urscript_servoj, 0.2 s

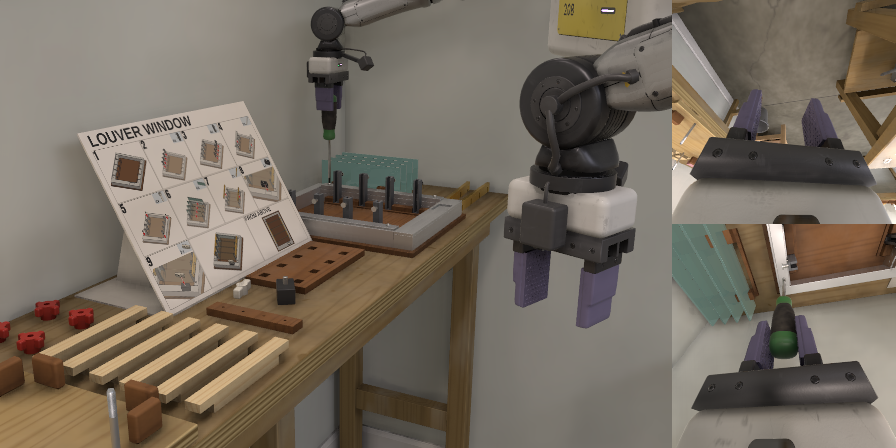R joints 10 89 -30 79 92 -71 22, 368 -698 230, 0 0 -100, 54 84 0, 29. L joints 32 91 -67 137 64 -66 86, 266 400 200, 0 1 -100, -58 82 0, 52. Torso joints 590. Base. Camera 527 1003 453, -10 -95 -28, -99 10 0
servoj([0.1787, 1.5448, -0.5157, 1.3774, 1.6104, -1.2337, 0.3780]) # right
rq_move(177) # right
servoj([0.5563, 1.5956, -1.1639, 2.3866, 1.1097, -1.1559, 1.5095]) # left
rq_move(115) # left
set_torso([0.590])
set_base([0.000, 0.000, 0.0000])

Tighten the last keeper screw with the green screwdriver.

servoj([0.1739, 1.5433, -0.5203, 1.3790, 1.6087, -1.2244, 0.3856]) # right
rq_move(202) # right
servoj([0.5564, 1.5978, -1.1638, 2.3870, 1.1107, -1.1552, 1.5082]) # left
set_base([0.000, 0.000, -0.0001])
